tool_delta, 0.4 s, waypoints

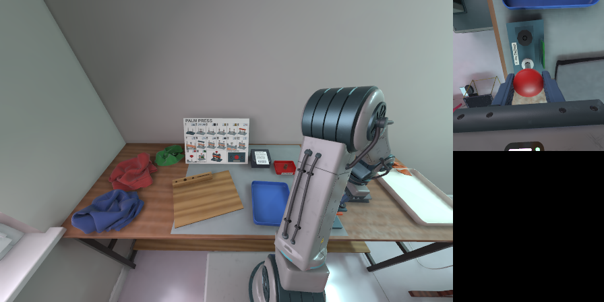R 455 555 337, -2 100 1, 2 -1 100, 42. Base. Head 0 42. Camera 1554, 0 67 74, 100 0 0

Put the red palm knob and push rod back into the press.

R499500504500500500490 B500500500
